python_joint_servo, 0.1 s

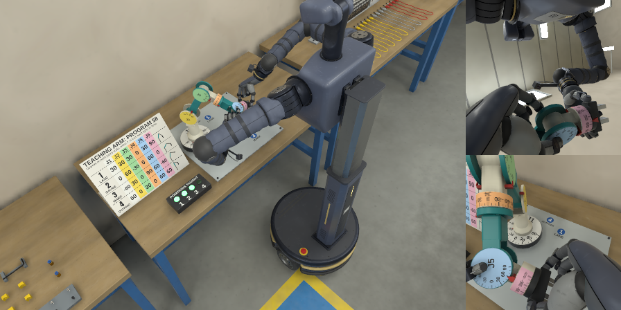R joints 80 14 -94 116 51 -65 111, 383 145 1102, -31 46 -84, 95 19 -25, 32, tips 14 13 124, 14 75 125, 6 45 63, -10 43 56, -22 42 50. L joints 57 71 -120 100 -141 -95 145, 363 237 1120, 70 -69 17, 51 32 -80, 23, tips 23 -21 124, 18 -73 126, 6 -45 62, -10 -43 56, -22 -42 51. Torso joints 851. Base. Camera -571 951 2232, 52 -38 -77, -67 -74 -9
right.servo_j([1.403, 0.238, -1.639, 2.017, 0.896, -1.142, 1.946])
right.gripper.move(0.032)
right.move_thumb(0.014, 0.013, 0.124)
right.move_index(0.014, 0.075, 0.125)
right.move_middle(0.006, 0.045, 0.063)
right.move_ring(-0.010, 0.043, 0.056)
right.move_little(-0.022, 0.042, 0.050)
left.servo_j([0.986, 1.242, -2.086, 1.741, -2.458, -1.658, 2.525])
left.gripper.move(0.023)
left.move_thumb(0.023, -0.021, 0.124)
left.move_index(0.018, -0.073, 0.126)
left.move_middle(0.006, -0.045, 0.062)
left.move_ring(-0.010, -0.043, 0.056)
left.move_little(-0.022, -0.042, 0.051)
torso.move(0.851)
base.move(0.000, 0.000, 0.000)

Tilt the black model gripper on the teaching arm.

right.servo_j([1.421, 0.181, -1.691, 2.085, 0.699, -1.276, 2.083])
right.gripper.move(0.017)
right.move_thumb(0.021, 0.050, 0.115)
right.move_index(0.020, 0.042, 0.114)
right.move_ring(-0.011, 0.043, 0.055)
right.move_little(-0.021, 0.041, 0.051)
left.servo_j([0.984, 1.239, -2.087, 1.748, -2.463, -1.653, 2.516])
left.gripper.move(0.008)
left.move_thumb(0.024, -0.054, 0.113)
left.move_index(0.020, -0.040, 0.114)
left.move_ring(-0.010, -0.042, 0.056)
left.move_little(-0.022, -0.042, 0.050)
